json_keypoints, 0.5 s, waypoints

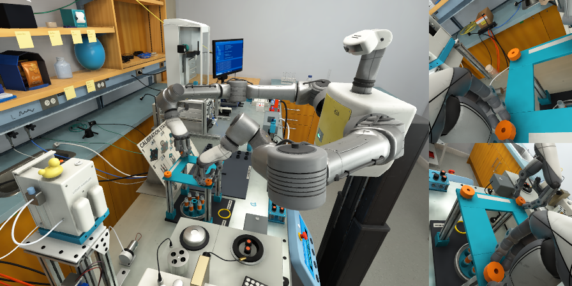R 703 -22 238, 0 1 -100, -56 83 0, 23, tips 16 32 134, 26 72 136, 7 70 135, -11 43 71. L 576 165 236, 0 0 -100, -96 -29 0, 22, tips 15 -31 134, 25 -70 135, 7 -69 135, -11 -43 71. Base. Camera 528 829 731, 4 -89 -46, -100 -6 3
{"right": {"points": [702.6, -22.9, 357.6, 714.5, -39.8, 237.5, 690.6, -4.6, 237.7], "thumb": [15.5, 31.9, 133.8], "index": [25.7, 71.5, 135.7], "middle": [6.9, 69.8, 135.1], "ring": [-10.7, 43.3, 71.4]}, "left": {"points": [575.8, 164.3, 356.3, 555.4, 158.6, 236.3, 595.9, 170.9, 236.3], "thumb": [15.3, -30.9, 133.9], "index": [25.4, -69.8, 135.4], "middle": [6.6, -69.0, 134.9], "ring": [-10.6, -43.1, 70.9]}, "base": [0.0, 0.0, 0.000]}

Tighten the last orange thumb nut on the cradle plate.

{"right": {"points": [700.1, -23.1, 357.8, 697.8, -34.4, 237.8, 703.8, -12.6, 237.8], "thumb": [17.9, 58.6, 124.7], "index": [23.6, 56.0, 131.4], "middle": [6.2, 57.8, 130.5], "ring": [-10.6, 43.3, 65.3]}, "left": {"points": [575.6, 166.2, 356.7, 565.5, 173.0, 236.7, 584.4, 159.4, 236.6], "thumb": [17.8, -57.5, 124.8], "index": [23.7, -55.8, 130.7], "middle": [5.9, -56.4, 130.0], "ring": [-10.6, -43.4, 64.9]}, "base": [0.3, 0.0, 0.000]}
